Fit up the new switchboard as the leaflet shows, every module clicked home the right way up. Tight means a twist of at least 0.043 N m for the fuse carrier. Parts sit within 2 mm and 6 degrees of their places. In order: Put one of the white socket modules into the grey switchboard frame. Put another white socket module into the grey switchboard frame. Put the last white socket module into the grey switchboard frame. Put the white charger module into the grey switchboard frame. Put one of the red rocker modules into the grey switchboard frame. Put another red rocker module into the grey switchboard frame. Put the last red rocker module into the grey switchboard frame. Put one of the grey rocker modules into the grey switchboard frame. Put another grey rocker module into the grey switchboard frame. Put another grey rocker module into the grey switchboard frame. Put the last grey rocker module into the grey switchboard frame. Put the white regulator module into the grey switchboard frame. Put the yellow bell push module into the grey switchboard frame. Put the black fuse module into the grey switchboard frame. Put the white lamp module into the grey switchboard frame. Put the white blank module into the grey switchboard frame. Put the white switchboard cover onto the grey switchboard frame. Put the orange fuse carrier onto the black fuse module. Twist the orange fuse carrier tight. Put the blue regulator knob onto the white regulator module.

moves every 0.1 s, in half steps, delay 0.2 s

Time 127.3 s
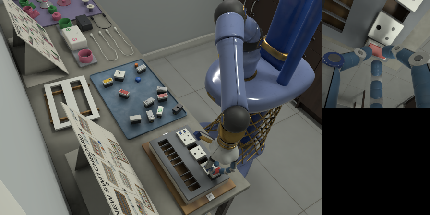C547 R559708372500600500588500548015t500485647i515509647m488508647e562613447

Rt500505500i496497500m504497500
Rt500505500i495498500m505497500
Rt500505500i495498500
Ri495497500
Rt500503499i498499499m504497498
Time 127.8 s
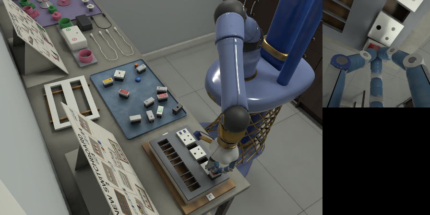C547 R559708372500600500588500548002t500492647i509505647m493504647e562613447

Rt500507497i493496496m508494495
Rt500509496i491495495m510493494
Rt500510494i489493493m512492492
Rt500509495i490494494m512492493
Rm511493493
R500502500t500510495i489493493m512492492
R500504500
R500506500
R500508500
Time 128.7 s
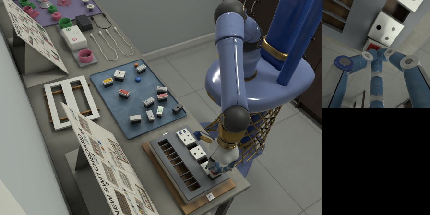C547 R559708372500600500588500548000t500494647i507504647m494504648e562613447

R498508501
R497508499
R497508499
R497510499
R497510499
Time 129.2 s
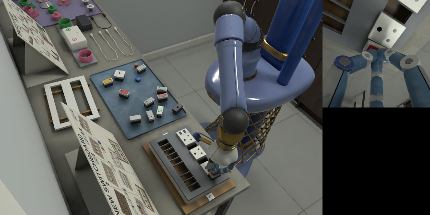C547 R559710372500600500588500548000t500494647i507504647m495504647e561614446

R498510501
R499510503
R499510503
R499512503
R501514502
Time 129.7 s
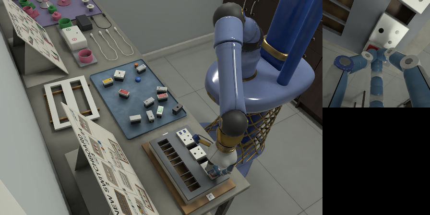C547 R559711372500600500588500548000t500494647i507504647m495504647e561615445

R500516500
R500518500
R500518500
R501516502
R499500498
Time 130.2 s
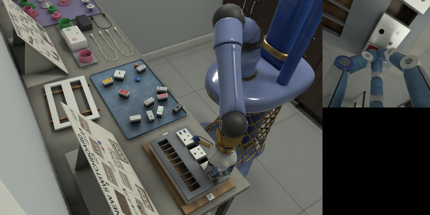C547 R559713371500600500588500548000t500494647i507504647m495504647e561616445

R500500500
hold
hold
hold
hold
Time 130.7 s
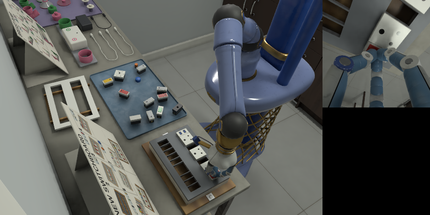C547 R559713371500600500588500548000t500494647i507504647m495504647e561616445

R499500503
R496488506500502500500
R489476511500504500500m512492493
R475474528500508500500t500506496i493496495m508494494
R461480547500512500500t500502498i497498498m503497497
R449482560500514500500t500493499i505502500m494502499
R445484564502516499500t500498499i501500500m498500499
